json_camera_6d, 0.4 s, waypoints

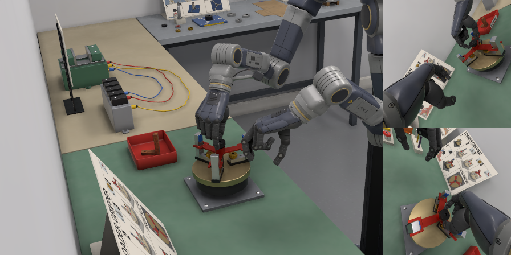R 74 38 1431, 8 89 44, -46 43 -78, 14, tips 7 27 124, 20 67 126, 7 44 71, -10 41 63, -21 40 57. L 175 71 1261, -15 93 33, 97 21 -15, 46, tips 15 -16 125, 24 -77 125, 6 -77 125, -10 -40 66, -21 -39 59. Base. Camera 1673, -8 -89 -44
{"right": {"position": [0.074, 0.038, 1.431], "rotation": [0.884, 0.141, -0.445, -0.460, 0.427, -0.779], "gripper": 0.014, "thumb": [0.007, 0.027, 0.124], "index": [0.020, 0.067, 0.126], "middle": [0.007, 0.044, 0.071], "ring": [-0.010, 0.041, 0.063], "little": [-0.021, 0.040, 0.057]}, "left": {"position": [0.175, 0.071, 1.261], "rotation": [0.207, -0.300, 0.931, 0.967, 0.209, -0.147], "gripper": 0.046, "thumb": [0.015, -0.016, 0.125], "index": [0.024, -0.077, 0.125], "middle": [0.006, -0.077, 0.125], "ring": [-0.010, -0.040, 0.066], "little": [-0.021, -0.039, 0.059]}, "base": [0.000, 0.000, 0.000]}

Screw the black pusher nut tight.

{"right": {"position": [0.076, 0.038, 1.431], "rotation": [0.884, 0.142, -0.446, -0.461, 0.427, -0.778], "gripper": 0.021, "thumb": [0.014, 0.021, 0.124], "index": [0.015, 0.072, 0.126], "middle": [0.007, 0.044, 0.071], "ring": [-0.010, 0.041, 0.062], "little": [-0.021, 0.040, 0.057]}, "left": {"position": [0.175, 0.071, 1.261], "rotation": [0.207, -0.299, 0.932, 0.967, 0.209, -0.147], "gripper": 0.047, "thumb": [0.015, -0.017, 0.125], "index": [0.023, -0.078, 0.126], "middle": [0.006, -0.077, 0.125], "ring": [-0.010, -0.041, 0.065], "little": [-0.021, -0.039, 0.059]}, "base": [0.000, 0.000, 0.000]}
